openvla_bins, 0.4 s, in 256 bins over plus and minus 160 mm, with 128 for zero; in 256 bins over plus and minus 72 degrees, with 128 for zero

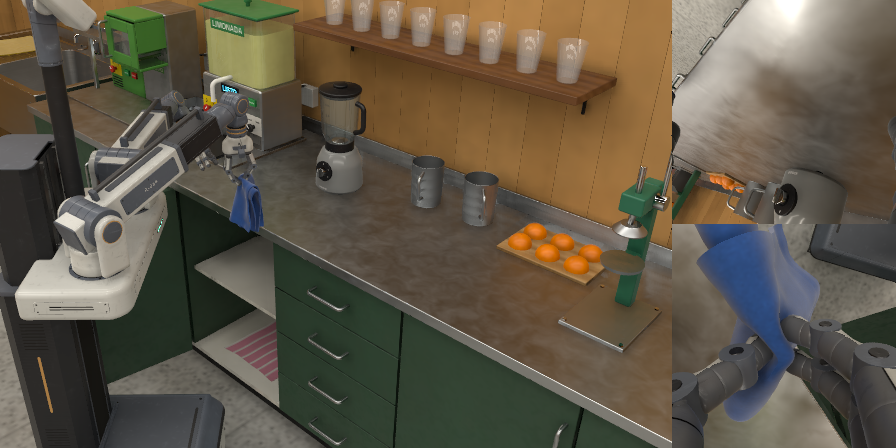R -297 -139 2266, 0 87 49, -94 16 -29, 3, tips 0 -14 145, 12 6 147, -12 6 146. L -441 -213 2567, 52 85 11, 8 -17 98, 126, tips 0 75 146, 12 -74 147, -12 -74 147. Camera 2073, 1 -87 -49

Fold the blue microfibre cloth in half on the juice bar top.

68 131 156 128 103 114 0 128 128 128 128 128 128 128 128 128 128 128 128 128 128 128 255 128 128 128 128 128 128 128 128 128
